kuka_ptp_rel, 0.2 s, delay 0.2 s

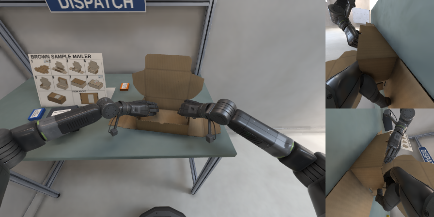R joints 49 45 -54 110 48 -48 -31, 532 -125 36, 63 -8 -77, 22 97 9, 0, tips 16 36 107, 19 50 107, 7 46 60, -10 43 56, -22 42 51. L joints 70 43 -82 94 84 -25 -70, 570 83 16, 71 -14 -69, 15 99 -5, 95, tips 14 8 122, 21 -98 126, 4 -106 125, -13 -107 122, -28 -104 102. Torso joints 292. Base. Head -1 42. Camera 90 -1 507, 72 -1 -70, -1 -100 0

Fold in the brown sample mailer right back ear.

R: SET_thumb({thumb_x 1.1, thumb_y 0.5, thumb_z -0.3})
L: GRIP(93.1)
